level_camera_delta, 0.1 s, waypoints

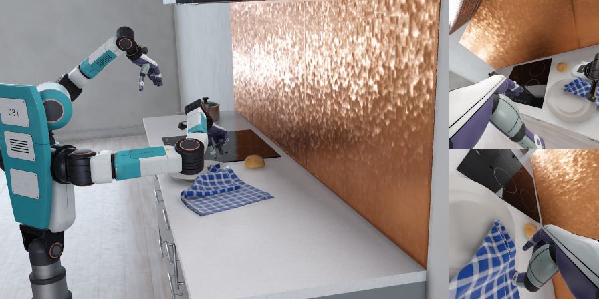R -55 584 2133, 24 96 -15, 39 4 92, 27, tips 15 16 122, 15 79 123, 6 36 87, -9 32 78, -18 32 70. L -310 301 2175, 0 100 0, -56 0 -83, 93, tips 15 10 122, 21 -103 119, 4 -105 123, -13 -106 119, -28 -102 98. Camera 1615, -1 26 97, 100 5 0

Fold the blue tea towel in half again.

R508507473501484507501t500500500i500499500m500499500r500500499l500500501 L500499501500500500500
